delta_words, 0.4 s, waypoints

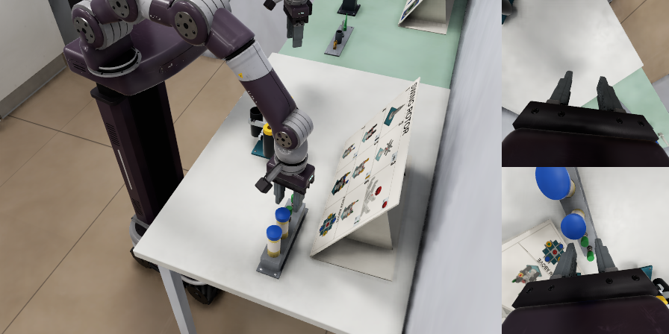R 65 808 653, 0 100 1, -85 0 53, 36. L 115 737 1245, 0 100 0, -24 0 97, 47. Base. Camera 920, -2 73 69, 100 3 0

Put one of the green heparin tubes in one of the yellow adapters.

R right 1 down 31 tipaway 0 close 1 L right 0 B500500500
